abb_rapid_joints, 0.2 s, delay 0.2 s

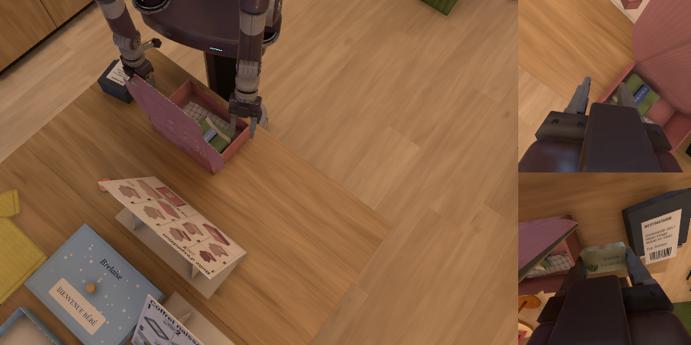R joints -9 21 27 135 12 -3 14, 277 -159 142, 0 -1 -100, -31 -95 1, 71. L joints 9 -19 69 114 4 -14 -3, 370 240 191, 49 9 -87, 17 -98 -1, 50. Torso joints 806. Base. Camera 933 441 1355, -36 -8 -93, -32 95 4
T_ROB_R: MoveAbsJ [-8.5,20.8,27.3,134.9,12.5,-3.1,14.4], vmax, fine, tool0;
T_ROB_R: g_MoveTo 71.3;
T_ROB_L: MoveAbsJ [8.8,-18.9,68.8,113.7,3.8,-13.6,-2.8], vmax, fine, tool0;
T_ROB_L: g_MoveTo 50.2;
Set_torso [805.5];
Set_base [0.0,0.0,0.0];

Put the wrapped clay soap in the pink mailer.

T_ROB_R: MoveAbsJ [-25.1,40.8,0.2,137.5,8.0,1.4,37.1], vmax, fine, tool0;
T_ROB_R: g_MoveTo 65.4;
T_ROB_L: MoveAbsJ [8.8,-18.9,68.8,113.7,3.5,-13.6,-2.5], vmax, fine, tool0;
